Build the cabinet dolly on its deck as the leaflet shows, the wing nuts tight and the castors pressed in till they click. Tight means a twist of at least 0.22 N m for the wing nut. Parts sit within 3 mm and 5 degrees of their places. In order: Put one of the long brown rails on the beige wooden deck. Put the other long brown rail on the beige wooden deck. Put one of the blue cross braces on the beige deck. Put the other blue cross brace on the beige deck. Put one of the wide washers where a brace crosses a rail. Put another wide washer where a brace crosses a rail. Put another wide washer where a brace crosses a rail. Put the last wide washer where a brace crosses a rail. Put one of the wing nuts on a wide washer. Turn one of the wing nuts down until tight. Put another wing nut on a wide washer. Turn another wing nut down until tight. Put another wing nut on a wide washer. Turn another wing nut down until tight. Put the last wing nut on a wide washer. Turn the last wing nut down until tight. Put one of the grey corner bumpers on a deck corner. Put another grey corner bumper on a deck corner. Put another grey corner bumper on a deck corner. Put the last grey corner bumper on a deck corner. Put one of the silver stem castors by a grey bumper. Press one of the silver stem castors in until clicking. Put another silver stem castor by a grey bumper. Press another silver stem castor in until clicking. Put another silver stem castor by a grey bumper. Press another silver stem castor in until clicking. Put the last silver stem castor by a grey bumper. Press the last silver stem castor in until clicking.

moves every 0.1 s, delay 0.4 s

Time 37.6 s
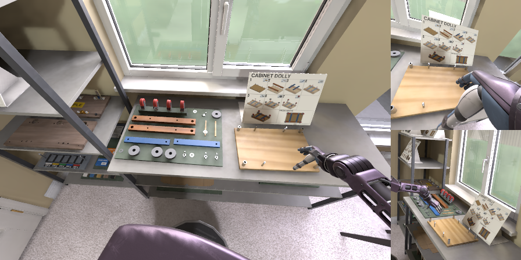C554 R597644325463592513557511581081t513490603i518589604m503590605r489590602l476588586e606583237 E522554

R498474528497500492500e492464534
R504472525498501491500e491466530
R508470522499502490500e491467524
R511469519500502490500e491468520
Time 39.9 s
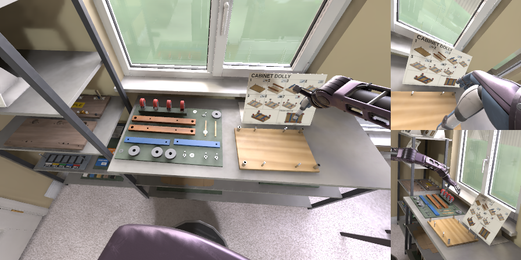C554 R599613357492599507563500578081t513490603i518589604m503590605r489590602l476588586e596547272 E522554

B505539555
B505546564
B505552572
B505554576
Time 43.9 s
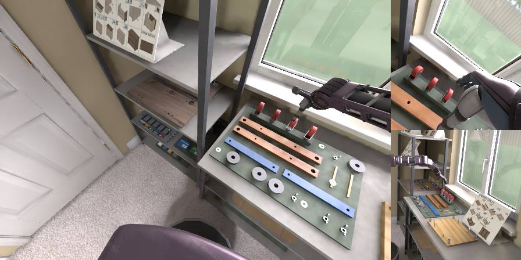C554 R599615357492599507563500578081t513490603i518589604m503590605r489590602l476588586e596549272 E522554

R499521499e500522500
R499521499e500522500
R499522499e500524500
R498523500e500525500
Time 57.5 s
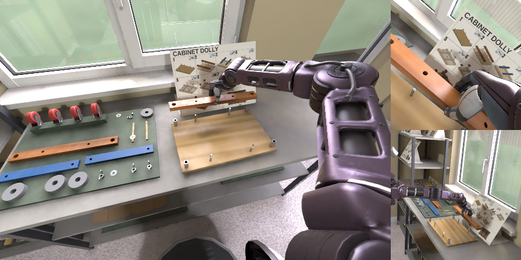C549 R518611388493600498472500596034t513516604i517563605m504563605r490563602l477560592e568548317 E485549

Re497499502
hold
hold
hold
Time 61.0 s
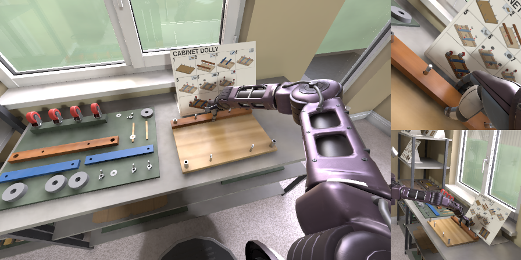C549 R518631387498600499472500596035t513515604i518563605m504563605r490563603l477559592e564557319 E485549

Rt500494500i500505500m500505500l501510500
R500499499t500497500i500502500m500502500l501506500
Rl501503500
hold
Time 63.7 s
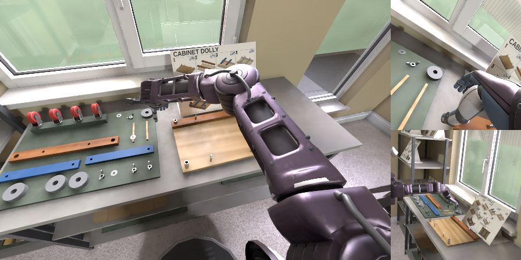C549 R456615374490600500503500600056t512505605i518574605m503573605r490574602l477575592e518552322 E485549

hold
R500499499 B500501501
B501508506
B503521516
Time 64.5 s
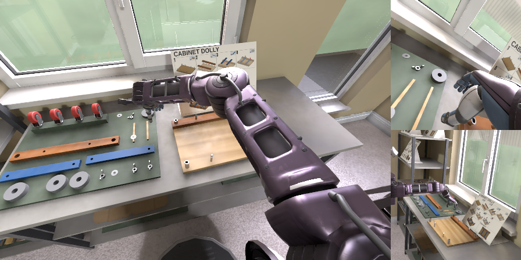C549 R453615373489599500504500600056t512505605i518574605m503573605r490574602l477575592e513552322 E485549

B506561547
B505556543
B504547536
B504536527
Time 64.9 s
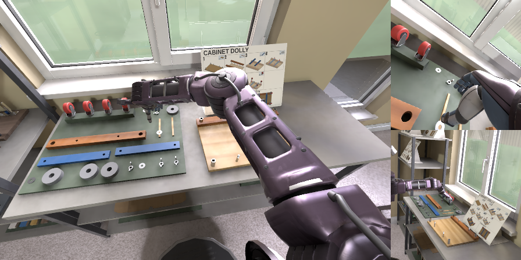C549 R453615373490599500504500600056t512505605i518574605m503573605r490574602l477575592e511552321 E485549

B503521516
hold
hold
hold
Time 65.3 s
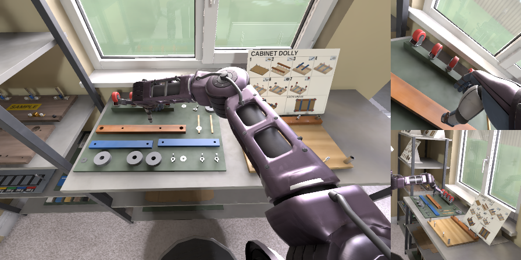C549 R454615373490599501504500600056t512505605i518574605m503573605r490574602l477575592e516552322 E485549

hold
hold
hold
hold
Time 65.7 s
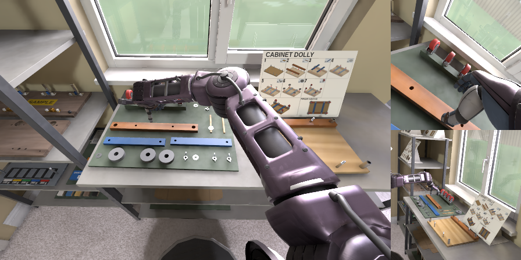C549 R453615374490599501504500600056t512505605i518574605m503573605r490574602l477575592e516552322 E485549

hold
hold
hold
hold
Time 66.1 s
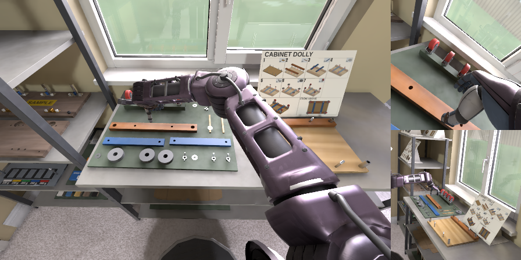C549 R453615373490599500504500600056t512505605i518574605m503573605r490574602l477575592e517552322 E485549

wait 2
R494509498
R490520498
R489529498
R492531499
R496528498
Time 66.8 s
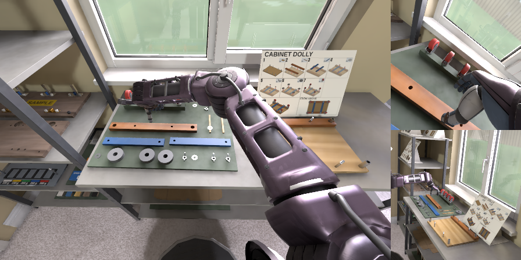C549 R453615374490599501504500600056t512505605i518574605m503573605r490574602l477575592e516553322 E485549

R498522499
R499516499
R499512499
R500507499
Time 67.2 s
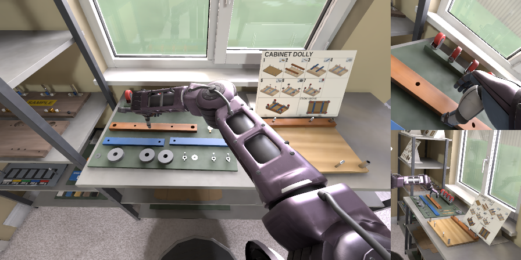C549 R450627373490599500504500600056t512505605i518574605m503573605r490574602l477575592e510562320 E485549

hold
hold
Rt500505500i500495500m500495500r500495500l500496500
Rl500495500
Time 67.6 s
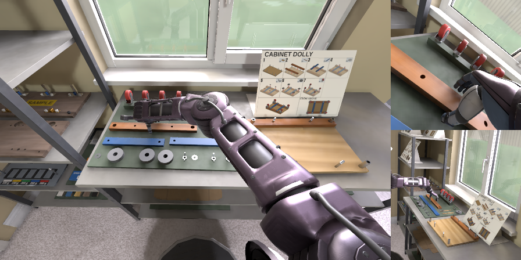C549 R449634373490599500504500600056t512505605i518574605m503573605r490574602l477575592e509566318 E485549

Rt500505500m500495500r500495500l500496500
Rt500504500i500495500m500495500r500495500l499500499
Rt500504500i500495500m500495500r500495500l499502498
Rt500504500i500495500m500495500r500495500
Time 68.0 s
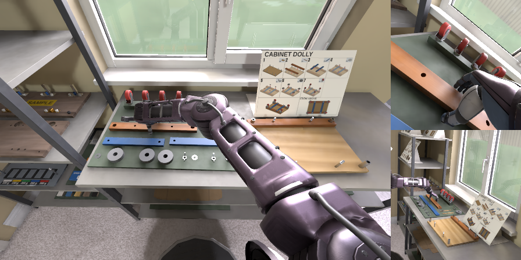C549 R449634373490599500504500600052t513507605i518571605m503571605r490572602l477573592e509566318 E485549

Rt500504500i500495500m500495500r500495500l500507498
Rt500504500i500495500m500495500r500496500
Rt500500499i500499500m500499500r500494500l500503500
Rt501511498i500496499m500498499r500499500
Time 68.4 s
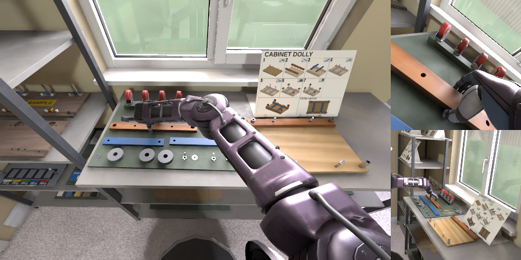C549 R449634373490599500504500600041t513512605i518565605m504565605r490566602l477569593e509566318 E485549

Rt502522495i500491498m500496498r500499500
Rt502529493i500487497m500493498r500498500l500499500
Rt502527493m500493498
Rt502527493i499485497m500491498r500496499l500499500
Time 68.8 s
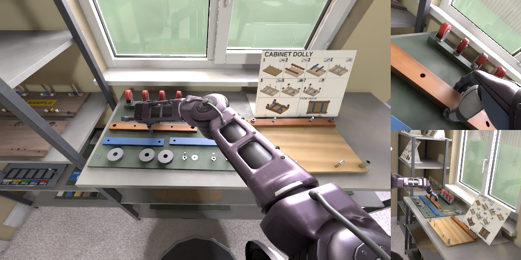C549 R449634373490599500504500600038t513512604i518562605m504563606r490562602l477575592e509566318 E485549

Rl500499500
hold
Rl500499500
R500497499
R500485499e502488503
R502473499e508477505
R512469495e521473509
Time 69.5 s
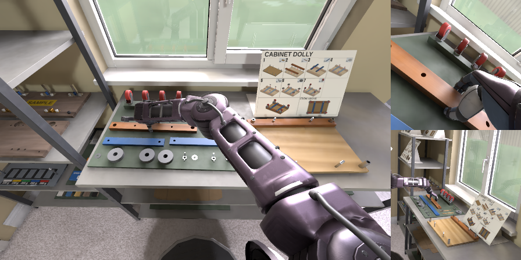C549 R449634373490599500504500600035t513515604i517562606m503562605r489563602l477572592e509566318 E485549

R525473490500499500500
R543481486t500527492i500485496l500499500
R557488482
R565491479e567482504
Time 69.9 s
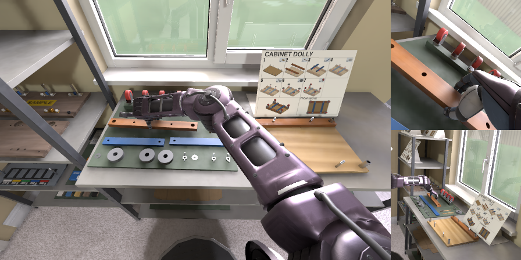C549 R451626372490599501504500600034t514515605i517562606m503562605r489562602l477572592e513559321 E485549

R566492478e565484498
R566493477e567485491
R565493477499499499500e566489485
R565493478e566493479
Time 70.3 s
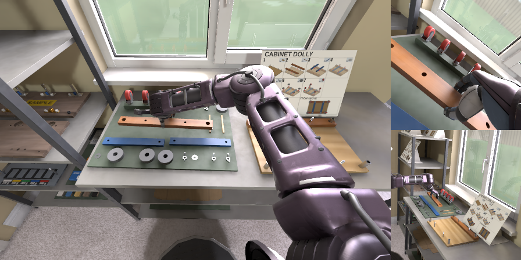C549 R472620366489599501504499600034t513515605i517562605m503562605r489562602l477571592e537550324 E485549

R565492478e565494473
R565493478e564498466
R565493477500499500500e566508456
R565493478
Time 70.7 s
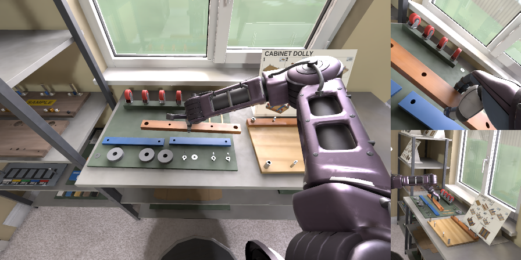C549 R499617357489599501503500600034t513515605i517562605m503562605r489562602l477571592e564545319 E485549

R565492478t499527492l500499500
R565492478499499499500
R566492478
R565493478
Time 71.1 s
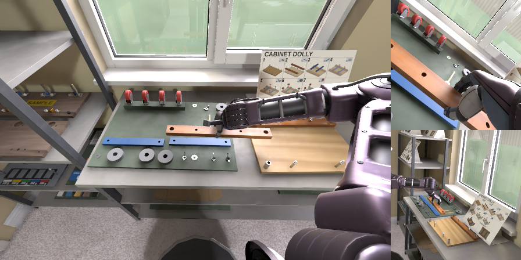C549 R526614348489599501502499600034t513515605i517562605m503562605r489562602l477571592e590547301 E485549

R565493478e525522425
R565493478e515518429
R565493479500499499500e507515436
R564492479e501513445
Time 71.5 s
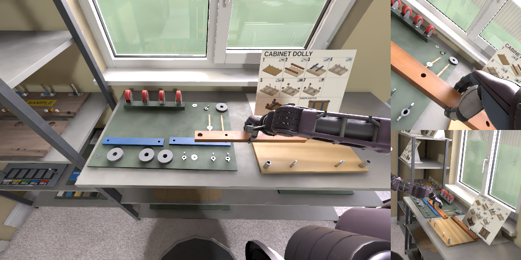C549 R553611339489599500501500600034t512515604i517562605m503562606r489563602l477570592e608555272 E485549

R563492480e498508454
R557493481e497503464
R550494484e497502473
R537496488500499499500e497503484
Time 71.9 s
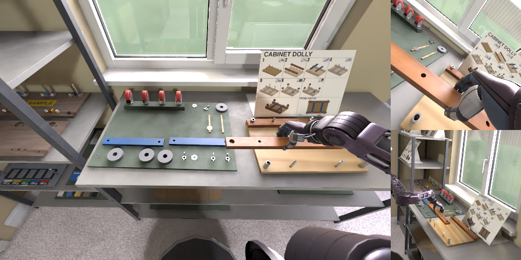C549 R580609331489599500500500600034t512515604i517562605m503562606r489563602l477570592e612562245 E485549

R524497492
R511498496t502527492l500499500
R503499499
hold
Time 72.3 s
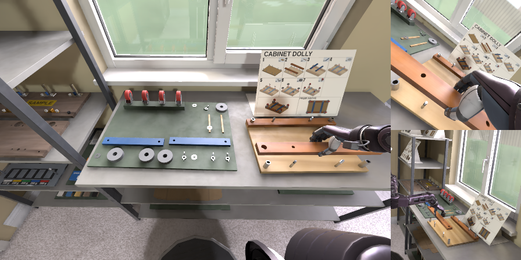C549 R601606324489599501500499600034t511515604i517562605m503562606r489563602l477570592e611564234 E485549

hold
hold
hold
hold
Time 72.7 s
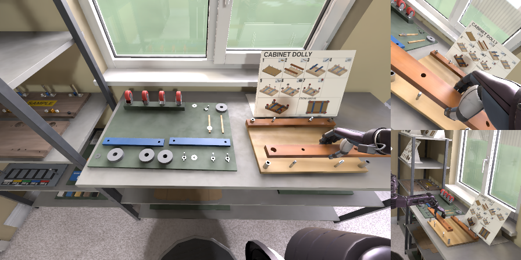C549 R604607323490599500500500600034t512515604i517562605m503562606r489563602l477569592e610564232 E485549

hold
hold
R498499501
R498499502
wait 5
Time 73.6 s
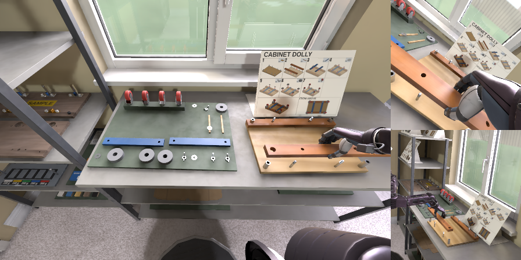C549 R604607323490599500499500600034t512515604i517562605m503562606r489563602l477569592e610564233 E485549

hold
R502508499499500500500
R505518499
R506524499
R506524499499500499500
R504520499e500505503
R501515500
